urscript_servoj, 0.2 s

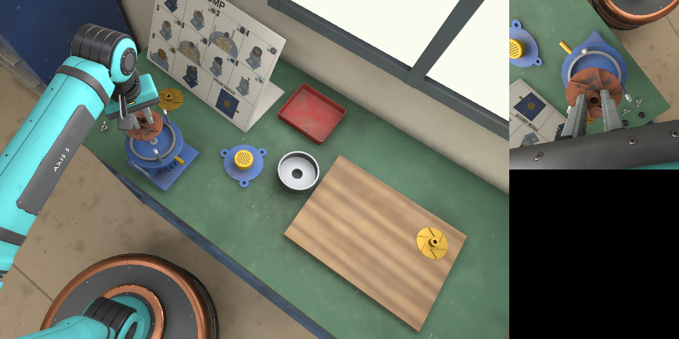R joints 3 -11 102 0 89 -43, 542 -29 220, 0 0 -100, -64 77 0, 21. Camera 226 -367 922, 36 8 -93, 27 -96 2
servoj([0.0580, -0.1925, 1.7855, -0.0033, 1.5460, -0.7465])
rq_move(207)

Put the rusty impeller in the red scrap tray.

servoj([0.0889, -0.1989, 1.7839, -0.0032, 1.5549, -0.7599])
rq_move(255)
